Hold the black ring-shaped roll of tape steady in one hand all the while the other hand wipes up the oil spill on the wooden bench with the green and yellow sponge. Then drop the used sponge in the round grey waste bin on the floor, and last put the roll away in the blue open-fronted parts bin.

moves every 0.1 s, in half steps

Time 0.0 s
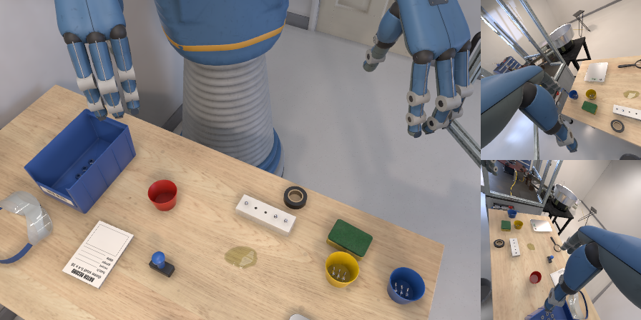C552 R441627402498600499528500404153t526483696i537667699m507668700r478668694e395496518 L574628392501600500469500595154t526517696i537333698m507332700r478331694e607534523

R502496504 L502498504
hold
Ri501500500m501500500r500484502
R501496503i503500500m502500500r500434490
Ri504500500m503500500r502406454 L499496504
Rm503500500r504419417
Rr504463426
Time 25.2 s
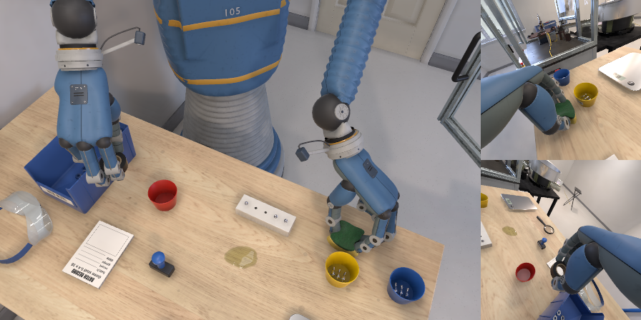C552 R427677386498600499503499400051t527533698i541609700m512612699r481569590e411537502 L568717361489596474417506555042t527465697i541398699m511397699r482435596e577602492

Lt501482497i499510498m499511497r500499496
Rt500517497i499491498m499492498 Lt501481497i499510498m499511497r500499496
Li499510498m499511497r500498497
Lt501481496i499510498
Lt500481496i499510498m500511497r500498499
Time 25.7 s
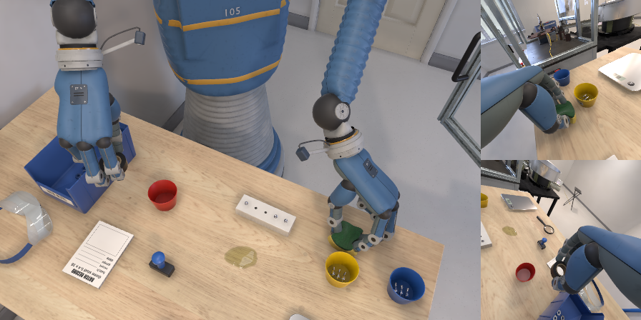C552 R427677386498600499503499400051t526533698i542609700m511612700r481569590e411537502 L568717361489596474417506555034t528462697i541403699m511402699r482432591e577602492

Lt500482497
Lt500485497i499508498m500509497
Lt500485498m499509498
Lt500486498
hold
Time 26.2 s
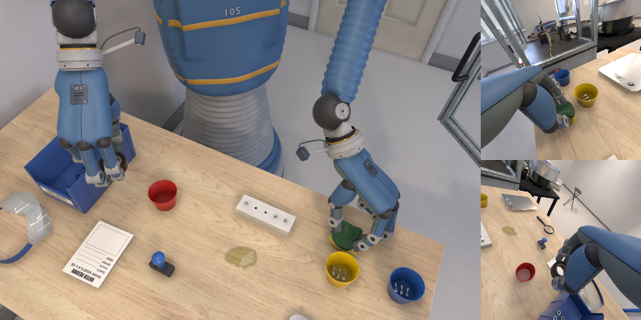C552 R427677386498600499503499400051t526533698i542609700m511612700r481569590e411537502 L568716361489596474417506555034t527463698i541404699m511403700r482431590e577602492

Li499508498
Lm500509497
hold
hold
L502496504
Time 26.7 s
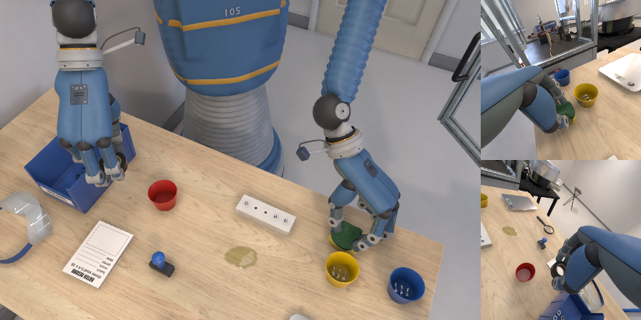C552 R427677386498600499503499400051t526533698i542609700m511612700r481569590e411537502 L568716361489596474417506555034t527464698i541405699m511403700r482431590e577602492

hold
hold
L499502504
hold
Li499507499
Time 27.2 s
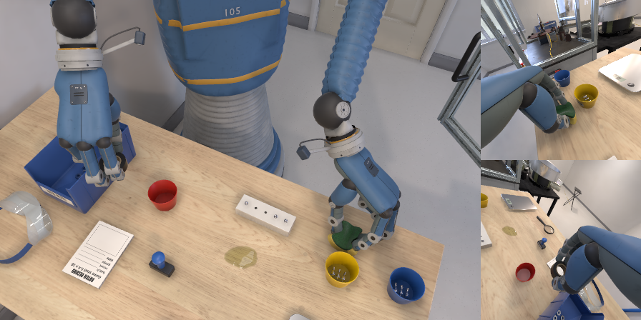C552 R427677386498600499503499400051t526533698i542609700m511612700r481569590e411537502 L568716361489596474417506555033t527463698i541405699m511404700r482431590e577601492

Lt500487498i500502500m499504498r500501502
Lt500496499i500490500m500492499r500502508
Lt499502500i500483500m500482500r500504515
Lt499503500i500482499m500483499
Li500486499m500488499r500501508
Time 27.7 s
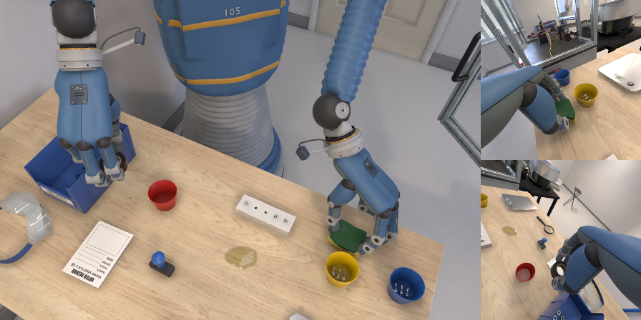C552 R427677386498600499503499400051t526533698i542609700m511612700r481569590e411537502 L568716361489596474417505555059t526470699i542387700m511385700r482435604e577601492

Li500492499m499494498r500500503
Lt500495499
Lt500492499i500496500m500498499
Lt501487499i500503500m500504500r500500498
Lt501480497i499508499m500509499r500500495
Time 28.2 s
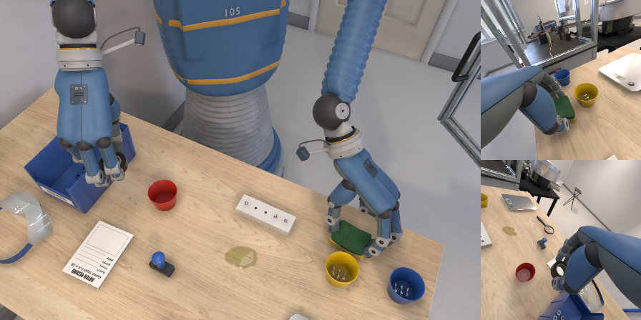C552 R427677386498600499503499400051t526533698i542609700m511612700r481569590e411537503 L568716361489596474417506555069t526470698i542375700m511375699r482435606e577601492

Lt502474496i499514499m500514498
Rt502516497m500491497 Lt502477495r500500495
Lt501483496r500500495
Lt500489498
Lt499496500i500503500m500504500r500499496
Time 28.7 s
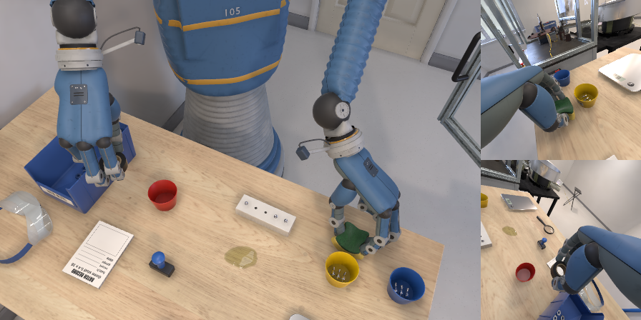C552 R427677386498600499503499400051t527533698i542608700m511612699r481569590e411537503 L568716361489596474417506555046t528455696i541384699m511383699r482435598e577601492

Lt499499500i500501500m500503500r500499496
Lt500499500r500499496
Lt500498500r500499496
Lt500497500i500502500m500503500r500498499
Lt500496500i500501500r500499502
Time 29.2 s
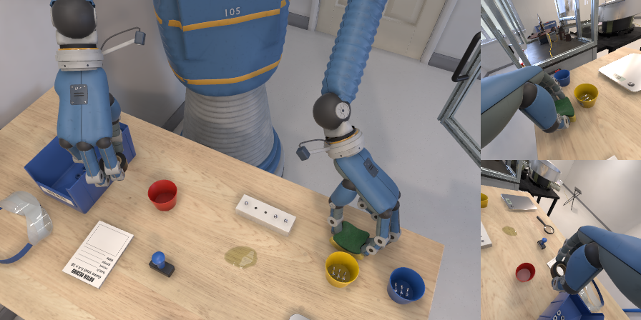C552 R427677386498600499503499400051t527533698i542608700m511612699r481569590e411537502 L568716361489596474417506555056t526464698i542383700m511382700r482433593e577601492

Lm500502499r500500504
Lt500495499r500501505
L501492506r500502505
L501480506r500501505
L503458507t500494499r500501504
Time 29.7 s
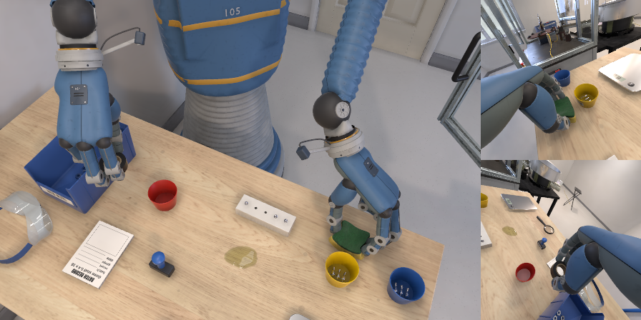C552 R427677386498600499503499400051t527533698i542608700m511612699r481569590e411537503 L568715361489596474417506555059t526466699i542381700m512381700r482435600e577600492

L503444507i500502500
L502436508r500501502
L499440509502502501500r500500502
L489452509502510501500
L473464508502516501500
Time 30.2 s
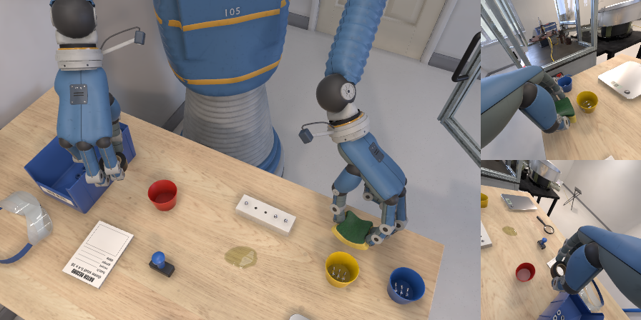C552 R427677386498600499503499400051t527533698i542608700m511612699r481569590e411537503 L567703362489596474418505557059t526466699i542381700m512381700r482435604e580593496

L452472506500520500500r500500501
L436476502500520500500
L421476500500522500500
L413480497502522501500
L415484498502522501500
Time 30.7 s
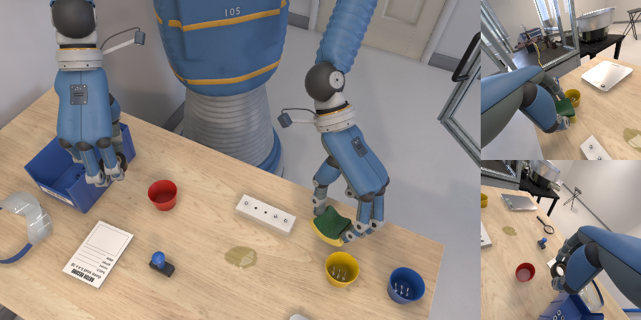C552 R427677386498600499503499400051t527533698i542608700m511612699r481569590e411537503 L552698362485596477428505570059t526466699i542381700m512381700r482435604e578591496

L418490496499520502500
L425492493499520502500
L429498491499522502500
L433504489499522502500
L435512490499522502500
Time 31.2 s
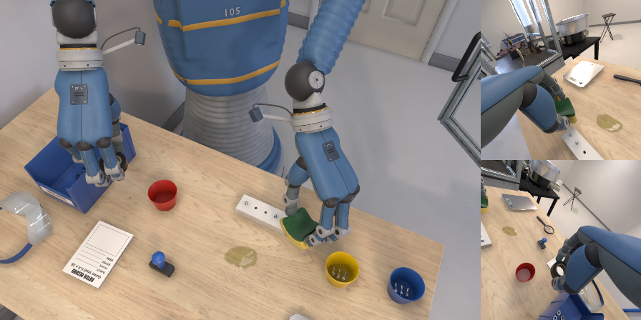C552 R427677386498600499503499400051t527533698i542608700m511612699r481569590e412537503 L535698359482597481441504581059t526466699i542381700m512381700r482435604e573594494

L436516488498520503500
L436522488498520503500
L436528488496520502500e471552475
L438532487497520501500
L443532488497518501500
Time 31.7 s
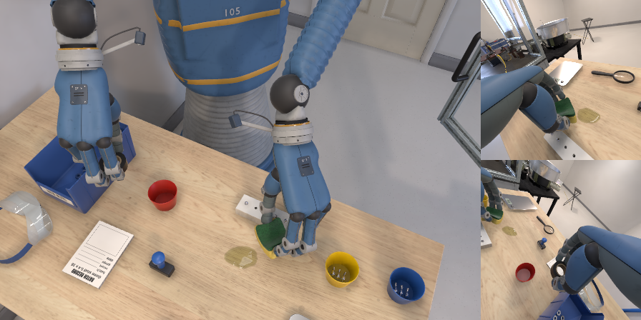C552 R427677386498600499503499400051t527533698i542608700m511612699r481569590e412537503 L519704356478596485455504589059t526466699i542381700m512381700r482435604e568602490

L452530489496516502500
L463524494496512502500
L476518496496508502500
hold
L496502502499502502500
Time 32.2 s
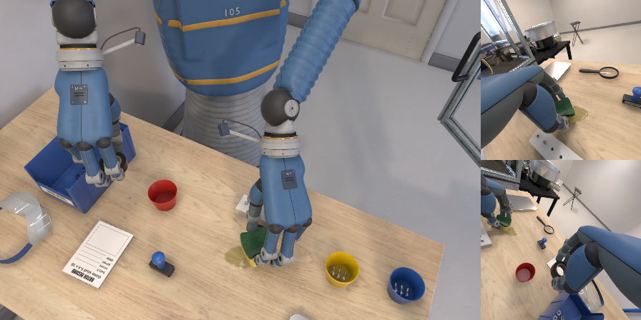C552 R427677386498600499503499400051t527533698i542608700m511612699r481569590e412537503 L511709353477596486464505593059t526466699i542381700m512381700r482435604e565609487

hold
hold
L502496504
L502496504
L502498504
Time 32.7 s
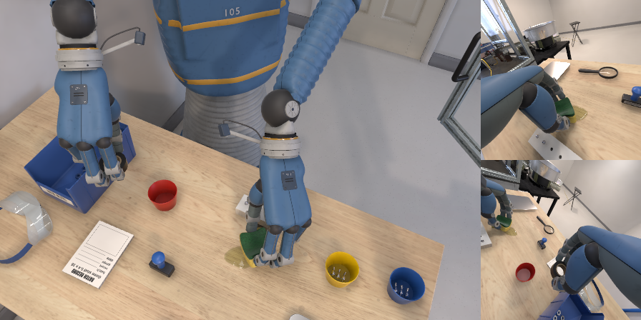C552 R427677386498600499503499400051t527533698i542608700m511612699r481569590e412537503 L511709353476596486464504593059t526466699i542381700m512381700r482435604e565609487

L501504506
L501510506
L501514506
L502518504
L504518505
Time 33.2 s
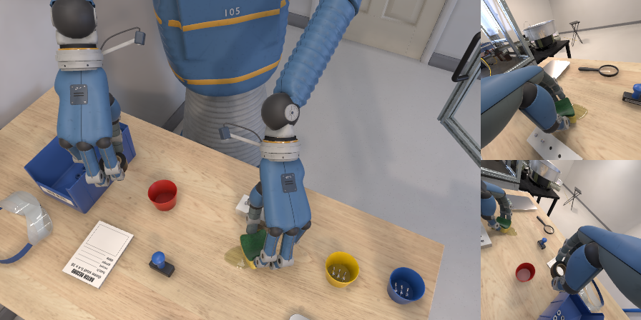C552 R427677386498600499503499400051t527533698i542608700m511612699r481569590e412537503 L511713353476596486464504593059t526466699i542381700m512381700r482435604e565611487

L503518507
L503516507498500499500
L501514506
L499512504
L498506503
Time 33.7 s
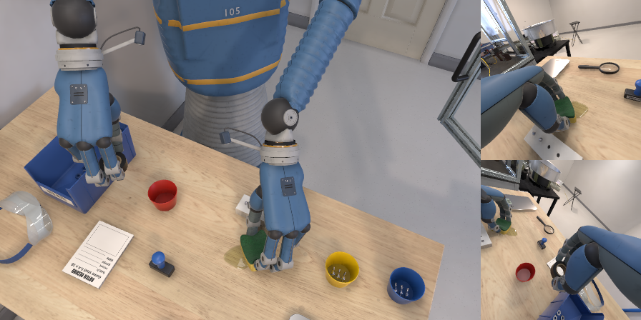C552 R427677386498600499503499400051t527533698i542608700m511612699r481569590e412537503 L511716353476596486464505593060t526466699i542380700m512381700r482435604e565612486

L493504503m499503500
L484502502
L477500499
L471500497t501494499
L466498497
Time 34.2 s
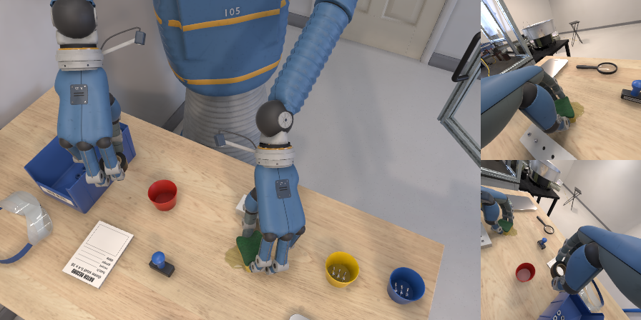C552 R427677386498600499503499400051t527533698i542608700m511612699r481569590e412537503 L508717352477596486464505593061t526467698i542380700m511380700r482435604e562614485

L463498497
L465496495
L466498497
L465498495t501492499m500505499r500500499
L467498495r500500498
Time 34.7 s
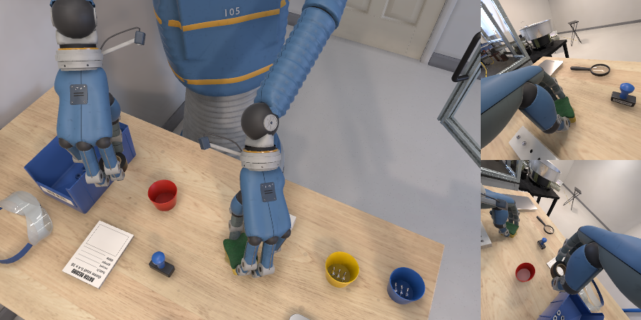C552 R427677386498600499503499400051t527533698i542608700m511612699r481569590e412537503 L500717350477596486464505593062t526467698i542380700m511380700r482435604e555618484

L467498495
L469498496r500500498
L473498497
L478498500
L487498501
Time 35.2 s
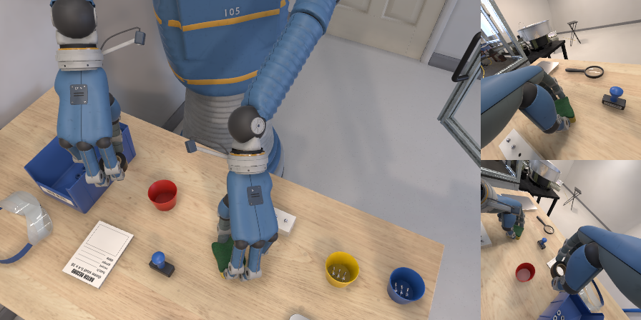C552 R427677386498600499503499400051t527533698i542608700m511612699r481569590e412537503 L493717348477596486464505593061t526467698i542380700m511380700r482435602e549622484

L493498503
Lr500500501
hold
hold
Lm500504499
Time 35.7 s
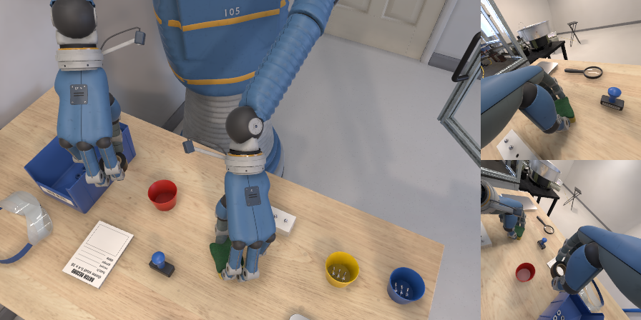C552 R427677386498600499503499400051t527533698i542608700m511612699r481569590e412537503 L492717348477596486464505593061t526467698i542380700m511380700r482435603e548623484

hold
hold
L504496505
L508498503
L516498501
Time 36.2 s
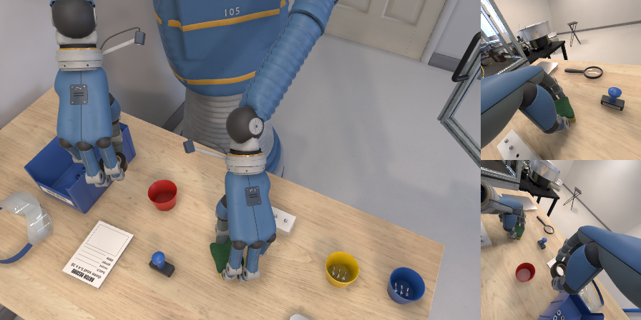C552 R427677386498600499503499400051t527533698i542608700m511612699r481569590e412537503 L492717348477596486464505593061t526467698i542380700m511380700r482435603e548623484

L523498501
L529498503
L532498507t500492499
L533498508m500504499r500500499
L534498511
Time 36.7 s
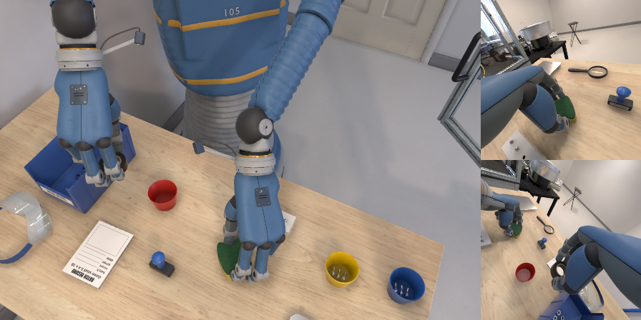C552 R427677386498600499503499400051t527533698i542608700m511612699r481569590e412537503 L498717348476596486464505593061t527467699i542380700m511380700r482435602e553622484

L534498511
L534498513i499504499
L533496512r500500499
L533496512
L535496512t500491499m500505499r500500498e513508499
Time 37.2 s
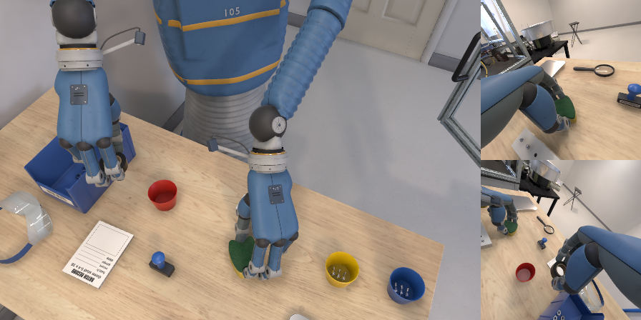C552 R427677386498600499503499400051t527533698i542608700m511612699r481569590e412537503 L505717349476596485464505593061t527467699i542381700m511380700r482435601e559618484

L533498512t500490499i500504500r500499497
L533496512r500499496
L527496513
L521496512t500492499
L515498510t500493499m500503499r500500501
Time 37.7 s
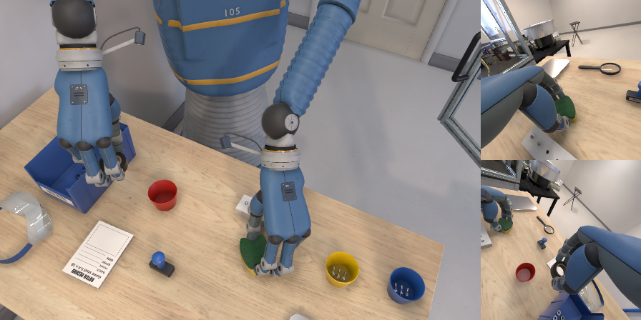C552 R427677386498600499503499400051t527533698i542608700m511612699r481569590e412537503 L511717351476596485464505593059t527465699i542380700m511381700r482434597e564615486

Lt499494499i500503499r500500502
Lr500501503
Lt499494499r500501503
Lt500494499i499503500r500501503
Lr500500503
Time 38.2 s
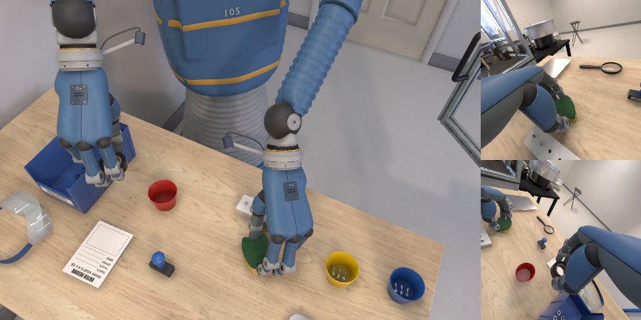C552 R427677386498600499503499400051t527533698i542608700m511612699r481569590e412537503 L512717351476596486464505593060t527466699i542380700m512381700r482435601e565615486

hold
hold
L498498506
L494498508
L487498513
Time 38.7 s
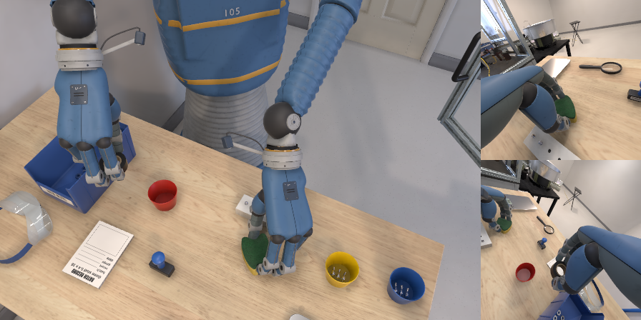C552 R427677386498600499503499400051t527533698i542608700m511612699r481569590e412537503 L512717352476596486464505593061t527467699i542379700m512381700r482435603e564614486

L481498514
L476498515t500493499r500500499
L472498513t500492499i500505499
L470498509r500500498
L468498505r500500498
